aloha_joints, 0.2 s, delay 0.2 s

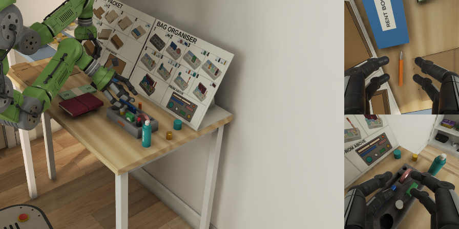R joints -37 -21 52 78 92 114 -59, 512 -111 110, 59 -52 -62, -66 -75 0, 31, tips 18 -23 147, 18 23 147, -18 23 147, -18 -23 146. L joints 17 20 27 66 119 149 93, 557 342 71, 0 -1 -100, -99 15 0, 45, tips 18 30 146, 18 -30 146, -18 -31 147, -18 30 147. Torso joints 637. Base. Camera -134 -1261 878, 50 69 -53, 83 -56 6
[0.297, 0.340, 0.478, 1.157, 2.080, 2.607, 1.622, 0.35, 0.018, 0.030, 0.146, 0.018, -0.030, 0.146, -0.018, -0.031, 0.147, -0.018, 0.030, 0.147, -0.651, -0.375, 0.911, 1.367, 1.606, 1.992, -1.033, 0.24, 0.018, -0.023, 0.147, 0.018, 0.023, 0.147, -0.018, 0.023, 0.147, -0.018, -0.023, 0.146, 0.637, 0.000, 0.000, 0.000]

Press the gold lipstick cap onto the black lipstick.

[0.297, 0.339, 0.479, 1.157, 2.079, 2.608, 1.621, 0.35, 0.018, 0.031, 0.147, 0.018, -0.030, 0.146, -0.018, -0.031, 0.147, -0.018, 0.031, 0.147, -0.419, -0.188, 0.857, 1.205, 1.615, 1.997, -0.997, 0.25, 0.018, -0.023, 0.147, 0.018, 0.024, 0.147, -0.018, 0.024, 0.147, -0.018, -0.024, 0.146, 0.637, 0.000, 0.000, 0.000]
